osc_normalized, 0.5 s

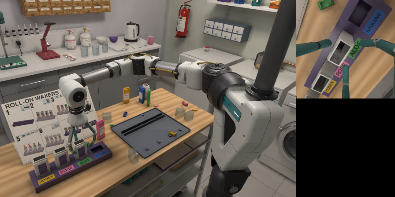R 578 -266 107, 2 -5 -100, -54 84 -5, 66, tips 0 -40 199, 34 20 199, -34 20 199. Base. Camera 395 517 811, -13 -86 -49, -99 11 6

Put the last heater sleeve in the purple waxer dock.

[-0.053, -0.061, 0.300, 0.023, 0.009, 0.037, 0.24, 0.000, 0.000, 0.000, 0.000, 0.000, 0.000, -0.006, -0.001, 0.000, 0.000, 0.000, 0.000]
